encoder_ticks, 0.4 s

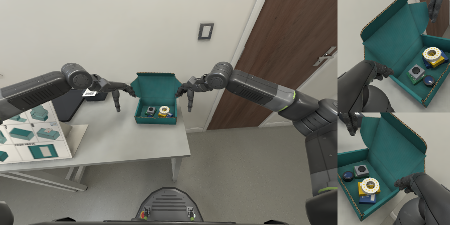R joints 84 41 -78 103 74 -59 39, 511 -67 994, -10 21 -97, 88 48 1, 96, tips 15 -12 123, 21 105 124, 4 106 125, -13 106 122, -28 104 103. L joints 94 62 -90 105 88 -51 20, 506 216 997, -5 -17 -98, -89 46 -3, 96, tips 15 12 123, 21 -103 125, 4 -106 125, -12 -106 122, -28 -104 103. Torso joints 294. Base. Camera 93 2 1383, 67 1 -75, 1 -100 0
3004,2515,1160,3216,2891,1374,2493,96,15,-12,123,21,105,124,4,106,125,-13,106,122,-28,104,103,3114,2751,1025,3242,3052,1467,2278,96,15,12,123,21,-103,125,4,-106,125,-12,-106,122,-28,-104,103,294,0,0,2048

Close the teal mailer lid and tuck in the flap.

3014,2561,1202,3172,3006,1359,2380,84,15,-3,125,21,99,125,4,97,125,-12,97,121,-27,96,106,3119,2752,1066,3139,3195,1410,2124,84,15,2,124,21,-99,125,4,-99,125,-12,-96,122,-27,-97,106,294,0,0,2048
